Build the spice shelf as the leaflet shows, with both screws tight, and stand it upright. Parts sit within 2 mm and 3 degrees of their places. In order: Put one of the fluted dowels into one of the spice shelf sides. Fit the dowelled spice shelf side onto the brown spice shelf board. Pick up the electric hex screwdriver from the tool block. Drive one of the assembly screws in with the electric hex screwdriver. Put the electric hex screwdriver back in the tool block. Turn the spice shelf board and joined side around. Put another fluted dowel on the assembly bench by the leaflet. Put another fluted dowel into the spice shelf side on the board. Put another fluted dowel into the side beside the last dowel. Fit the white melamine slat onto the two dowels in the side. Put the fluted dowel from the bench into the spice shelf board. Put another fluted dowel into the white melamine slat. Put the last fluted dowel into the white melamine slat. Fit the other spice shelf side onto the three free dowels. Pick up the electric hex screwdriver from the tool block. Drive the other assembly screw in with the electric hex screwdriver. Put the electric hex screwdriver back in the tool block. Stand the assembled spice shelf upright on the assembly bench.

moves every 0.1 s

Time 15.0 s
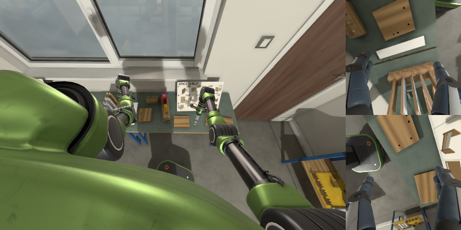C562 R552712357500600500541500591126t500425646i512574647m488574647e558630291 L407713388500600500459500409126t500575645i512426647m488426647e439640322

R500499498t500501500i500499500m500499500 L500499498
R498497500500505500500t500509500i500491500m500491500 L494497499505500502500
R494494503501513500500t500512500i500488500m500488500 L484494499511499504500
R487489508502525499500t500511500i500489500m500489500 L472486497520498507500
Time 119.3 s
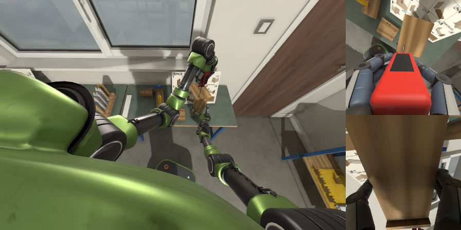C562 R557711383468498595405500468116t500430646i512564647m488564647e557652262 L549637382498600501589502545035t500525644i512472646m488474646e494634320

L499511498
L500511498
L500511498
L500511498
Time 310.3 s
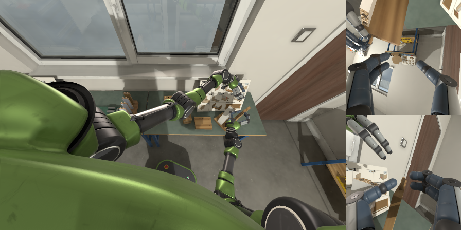C562 R619673346566471569560465428024t500479629i512520630m488520630e554660220 L621662374572554457545511589057t500537645i512463646m488463646e511617323

R493490492
R491488490
R488483489
R485477486
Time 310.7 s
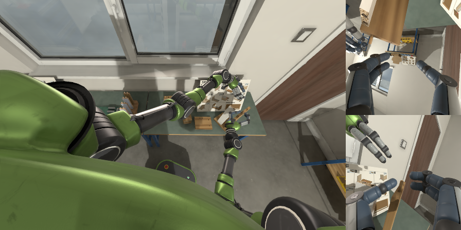C562 R617670343566472570560464428024t500479629i512520630m488520630e552660216 L621662374572554457545511589057t500537645i512463646m488463646e511617323

R484471484
R485470483
R488474486
R492483491
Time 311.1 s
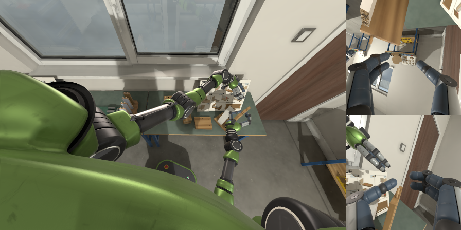C562 R613661339566472570560464428024t500479629i512520630m488520630e549659210 L621662374572554457545511589057t500537645i512463646m488463646e511617323

hold
hold
hold
hold
hold
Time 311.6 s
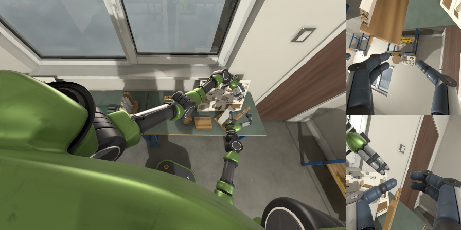C562 R612659338566472570560464428024t500479629i512520630m488520630e549658208 L621662374572554457545511589057t500537645i512463646m488463646e511617323

R498499499t500497503i500502503m500502503
Rt500486512i500514511m500513511
Rt500466518i500533518m500533518
Rt500454514i500542514m500542514
Rt500460505i500538506m500538506
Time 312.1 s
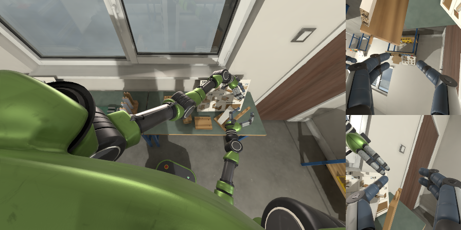C562 R612659338566471570560464428081t500450647i512548648m488548648e549658208 L621662374572554457545511589057t500537645i512463646m488463646e511617323

Rt500476499i500522500m500522500
Rt500489498i500514498m500514498
hold
hold
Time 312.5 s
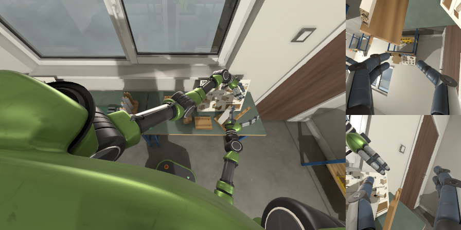C562 R612659338566471569560464428126t500425646i512572647m488573647e549658208 L621662374572554457545511589057t500537645i512463646m488463646e511617323

R500499500501496507500t500509500i500491500m500491500 L487500504500498503500t500492500i500508500m500508500
R501498501502490515500t500512500i500488500m500488500 L474503509500495506500t500488500i500512500m500512500
R504496503500483526500t500511500i500489500m500489500 L453506517500491511500t500488500i500512500m500512500
R505495504496479535500t500507500 L436509523500488514500t500489500i500512500m500512500
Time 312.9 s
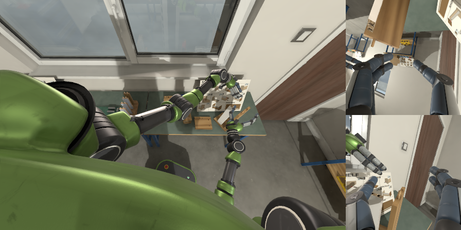C562 R612659338563479575570474433110t500435646i512562647m488563647e548658209 L615663377571558460541513590039t500528645i512472647m488472646e507622321

R506494505490478541500t500510502i500493501m500492501 L424510529500486517500t500489500i500512500m500512500
R506495506482481543500t500502500i500498500m500498500 L418511532500484519500t500496499i500503499m500503499
R507496506475486543500t500508501i500494501m500494501 L416512533500484520500t500484494i500513496m500513496
R508496505470491541500t500523500i500482501m500483501 L416513534500483520500t500498500i500501500m500502500
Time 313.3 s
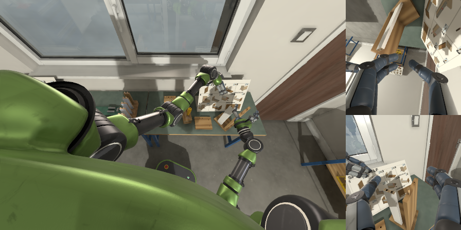C562 R614658341546516587588503453099t500442647i512558648m488558647e551659216 L591667387564571471522519596019t500518644i512482646m488481645e497632319

R508496505465499540500t500501500i500499500m500499500 L416513535500483520500t500487495i500511497m500511497
R508496505462505539500t500512499i500490500m500489500 L415513536500483520500t500504503i500498502m500498502
R507495506460513537500t500486498i500510498m500509498 L414513535500484521500t500494499i500505499m500505499
R506495507459519536500 L414513534499484521500t500486494i500512496m500512496
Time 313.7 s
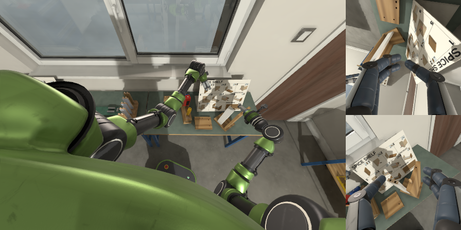C562 R616658343530564571582521447079t500453647i512549648m488549648e563659232 L565672399552583482500521598009t500512643i512487645m488487645e489636320

R505495507460525533500 L414513534499484521500t500504502i500498501m500498501
R505495508462530531500 L415513533500483520500
R505495508465535528500 L416513533500483520500
R504495507468537525500 L416513533500484521500
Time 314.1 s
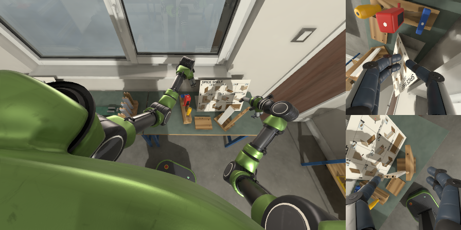C562 R619658345516594530555517418099t500441646i512558647m488557646e576653252 L538676410536593490478519596011t500514645i512486646m488486646e483637322

R503496506475533520500 L417512533500484520500m500498501
R502498504481527515500 L421512532500485520500
R501503502488519510500 L434510527500487516500
R500508501493512506500 L450506520500490513500
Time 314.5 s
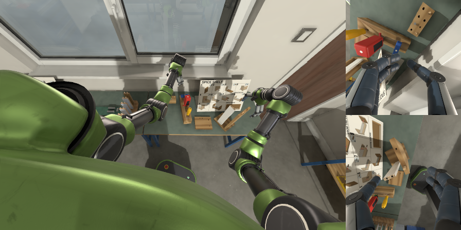C562 R619658345502600503523503403100t500441646i512558646m488557646e582646263 L513681420517598494459512590014t500516645i512485646m488484647e479634327

R500516500 L469503511
R500521499498503501500 L484501505
R500519498499501500500
hold
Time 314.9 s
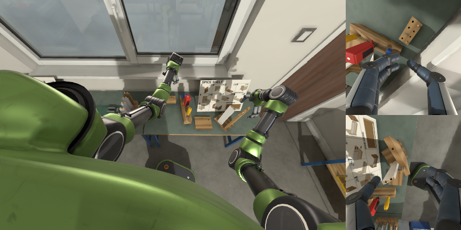C562 R620664346500600500518500402100t500441646i512558646m488557646e581647263 L505682424511599495453510588014t500516645i512485646m488484647e477632330

hold
hold
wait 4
R500499499 L501500499
hold
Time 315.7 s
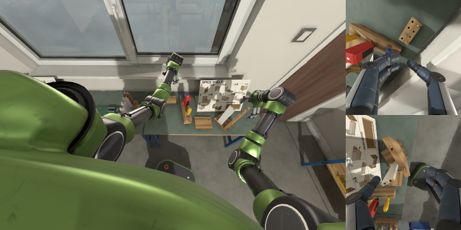C562 R620665346500600500518500402100t500441646i512558646m488557646e581647262 L505682424511599495453509588014t500516645i512485646m488484647e478632330

hold
hold
hold
R500509499500498500500
R500519499500497500500
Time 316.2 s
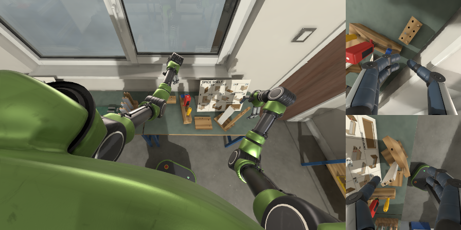C562 R620665346500600500518500402100t500441646i512558646m488557646e581647262 L505682424511599495453509588014t500516645i512485646m488484647e478632330

R500533498500497500500
R501541499
R500549499
R500553500501499500500
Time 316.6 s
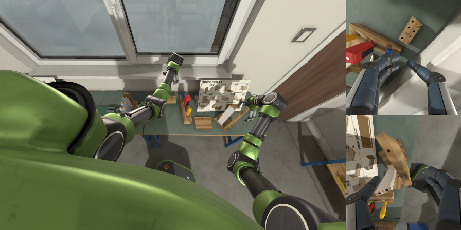C562 R620677346500600499521499402100t500441646i512558646m488557646e579649259 L505682424511599495453509588014t500516645i512485646m488484647e478632330

R500551499
R500547499
R500535499
R499526498
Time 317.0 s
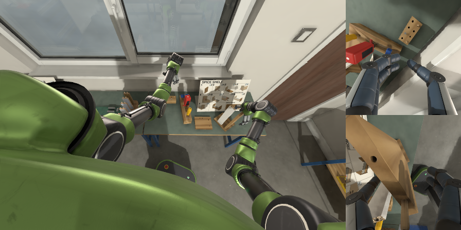C562 R620693346499600500521500402100t500441646i512558646m488557646e578651256 L505682424511599495453509588014t500516645i512485646m488484647e478632330

R499519498
R499518497
R499520496 L500499499
R499523496
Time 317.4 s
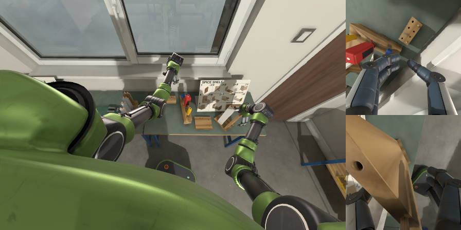C562 R621697347500600501521501402100t500441646i512558646m488557646e578651256 L505682424511599495453509588014t500516645i512485646m488484647e478632331

R499525495
R499527495
hold
R499523495
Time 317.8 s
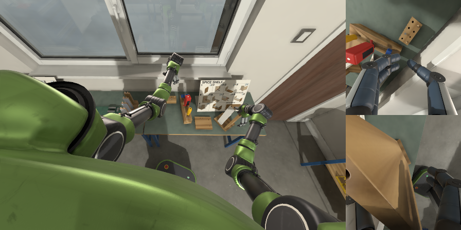C562 R622699347500600502521501402100t500441646i512558646m488557646e579651257 L506682425511599495453509588014t500516645i512485646m488484647e479632331

hold
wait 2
R499524494498500501500
R499526493
hold
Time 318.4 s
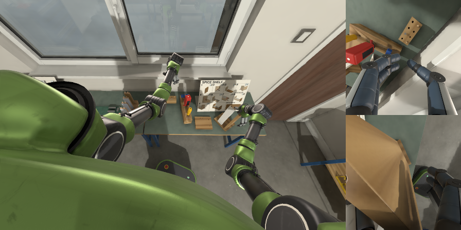C562 R622699348501600502521502402100t500441646i512558646m488557646e579651257 L506682425511599495453509588014t500516645i512485646m488484647e479631332

hold
hold
R498516495
R498506496
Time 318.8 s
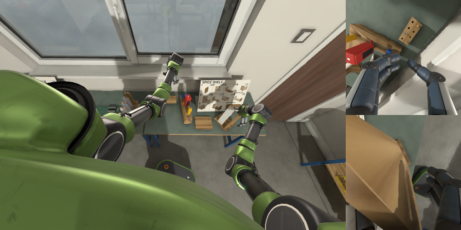C562 R622699347501600501521501402100t500441646i512558646m488557646e579651257 L506682425511599495453509588014t500516645i512485646m488484647e479631332

R498495497
R498481498
R498462498
R498444498
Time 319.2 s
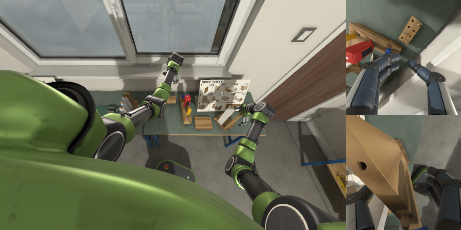C562 R620693346500600500521500402100t500441646i512558646m488557646e577651255 L505682424510599495453509588014t500516645i512485646m488484647e477632330

R498434497
R498432497
R498437498
R499446499500498498500
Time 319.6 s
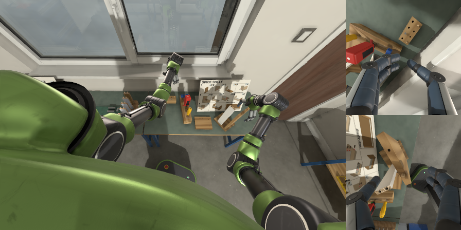C562 R620672346500600500521500402100t500441646i512558646m488557646e580649260 L505682424511599495453509588014t500516645i512485646m488484647e478632330

R497461498501494495500
R495474496502488490500
R491483493504479482500
R488486490506470474500
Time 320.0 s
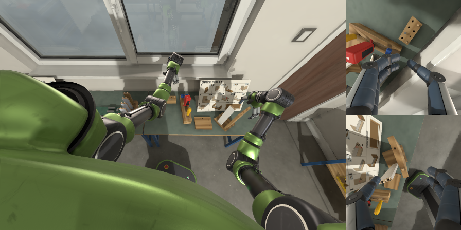C562 R618664344513599504536499407100t500441646i512558646m488557646e579649260 L505682424511599495453509588014t500516645i512485646m488484647e478632330

R485487488508463468500
R484487487508460465500
R484487486509459464500
R485487486509458464500
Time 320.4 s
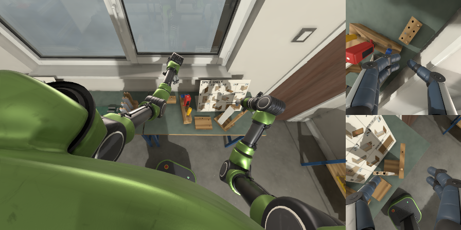C562 R615659341543587525569486429100t500441646i512558646m488557646e571654251 L505682424511599495453509588014t500516645i512485646m488484647e478632330

R485487486509457463500
R486487486509457463500
R486487486509458463500
R486486486509458463500
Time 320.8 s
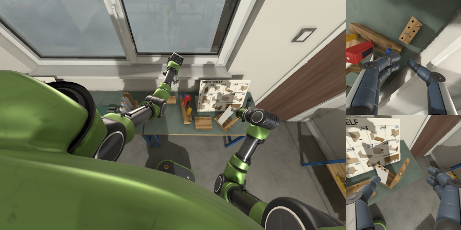C562 R610655338554563556584460464100t500441646i512558646m488557646e563658237 L505682424511599495453509588014t500516645i512485646m488484647e478632330

R487487486509458464500
R488487486509460465500
R489489489508466471500
R491492491506473477500
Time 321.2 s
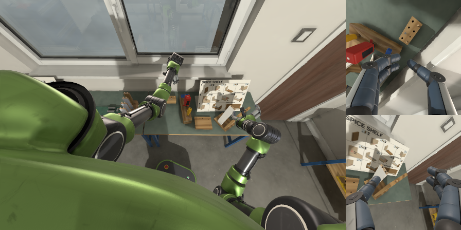C562 R607650335544538582573432493100t500441646i512558646m488557646e557660224 L505682424511599495453509588014t500516645i512485646m488484647e478632331

R494495494503483485500
hold
R499498498501497497500
hold
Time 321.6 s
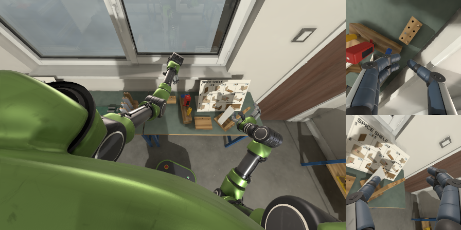C562 R605649334538533587567426499100t500441646i512558646m488557646e555660222 L505682424511599495453509588014t500516645i512485646m488484647e478632330

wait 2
R499500499
R499503499e501503502 L500503499e501501502
R499510499e501510502 L500509499e501508502
R500518499e501518502 L500517499e501516502
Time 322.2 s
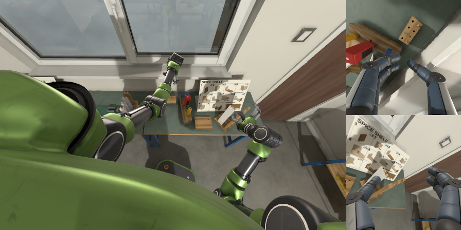C562 R605650334538532587567426499100t500441646i512558646m488557646e555660221 L505682424511599495453509588014t500516645i512485646m488484647e478632331

R500526499e501524501 L500525499e501523501
R500532499e500527499 L499532499e501526501
R500534499e499528499 L499534499e501527501
R500532499e500528500 L499532498e501527501
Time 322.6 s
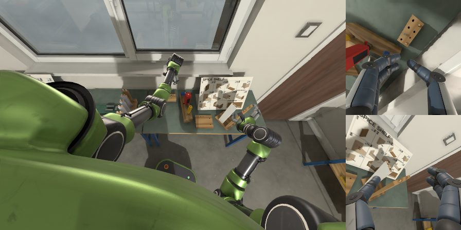C562 R605651334538533587567426499100t500441646i512558646m488557646e555660221 L505683424511599495453509588014t500516645i512485646m488484647e478632330

R499529499e501528501 L499529498e501527501
R499527499e501528502 L500527498e501527501
R499527499e501528502 L500527499e501526502
R500527499e501528502 L500526499e501526502
